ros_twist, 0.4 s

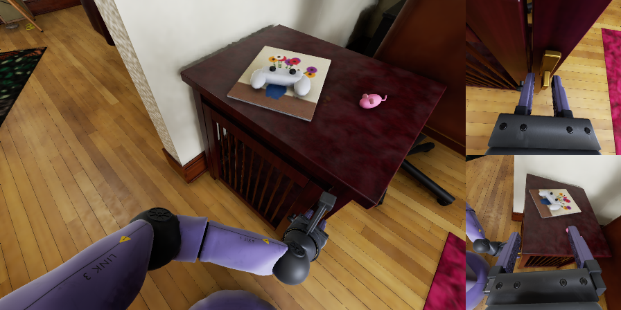R 303 -282 844, 77 55 -33, 64 -66 40, 68. L 358 -200 441, 57 -59 -57, -71 -71 1, 24. Camera 217 -2 907, 58 0 -82, 0 -100 0

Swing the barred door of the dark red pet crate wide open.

right_twist: {linear: {x: -0.001, y: -0.001, z: 0.000}, angular: {x: 0.00, y: 0.00, z: 0.00}}
right_gripper: {position: 0.068}
left_twist: {linear: {x: -0.032, y: 0.049, z: -0.013}, angular: {x: 0.01, y: 0.02, z: 0.00}}
left_gripper: {position: 0.048}
